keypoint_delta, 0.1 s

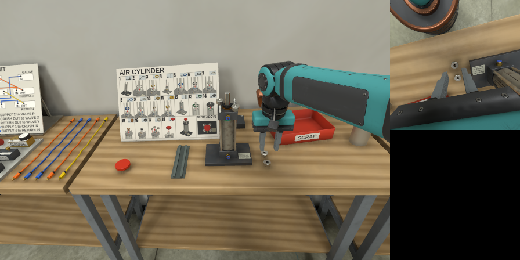R 194 454 554, -1 100 0, -100 -1 7, 32. Base. Camera 539, -5 56 83, 100 9 0

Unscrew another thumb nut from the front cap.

R492430506501500500501500499 B500500500
